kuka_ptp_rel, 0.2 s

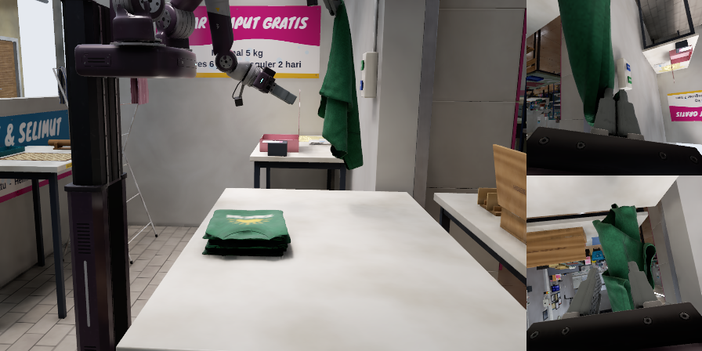R joints -46 12 76 80 40 -51 -9, 446 53 358, 85 17 -49, -20 98 0, 39. L joints -29 42 -2 72 124 -80 -87, 579 116 626, 35 74 -57, -80 56 23, 7. Torso joints 980. Base. Camera 472 -1478 400, -7 98 -18, 100 7 1

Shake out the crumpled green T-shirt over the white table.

R: PTP_REL {A1 -1.60, A2 3.24, A3 -4.75, A4 -2.43, A5 9.97, A6 1.06, A7 -5.12}
R: GRIP(38.0)
L: PTP_REL {A1 0.00, A2 -0.04, A3 0.01, A4 0.05, A5 0.00, A6 0.01, A7 0.02}
L: GRIP(3.7)
